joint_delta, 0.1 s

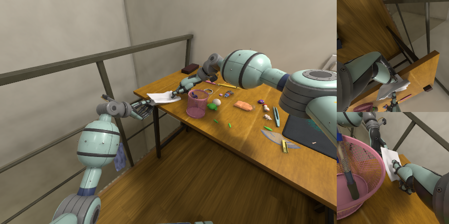R joints 93 23 -100 49 -50 58 124, 702 -116 746, 2 4 -100, 33 94 5, 0, tips 55 104 74, 22 115 120, 5 40 64, -10 38 59. L joints 31 2 -7 95 36 -75 151, 683 71 736, 73 -68 8, -6 5 100, 0, tips 15 -39 125, 20 -52 126, 4 -51 126, -13 -47 122. Torso joints 163. Camera 131 -4 1120, 78 -3 -63, -4 -100 0

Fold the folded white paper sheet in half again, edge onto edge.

R499501496497496503500501t501500500i499492504m500500500r500499501 L500500500499500500500500t502477491i499513495m500506497r500500500
